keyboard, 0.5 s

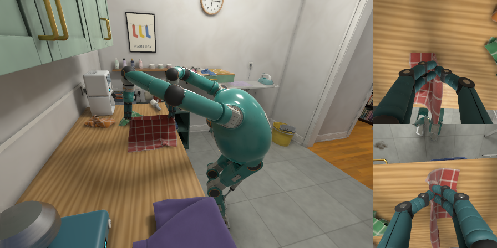R -79 400 919, -3 100 -7, 26 -6 -96, 0, tips 0 -9 146, 12 2 147, -12 2 147. L -313 387 856, -13 99 -4, -25 1 97, 0, tips 0 9 146, 12 -5 148, -12 -4 146. Base. Camera 1433, 1 44 90, 100 -3 0

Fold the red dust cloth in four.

R> a4 f23 w17 i3 L> a4 f23 w16 i1 l1
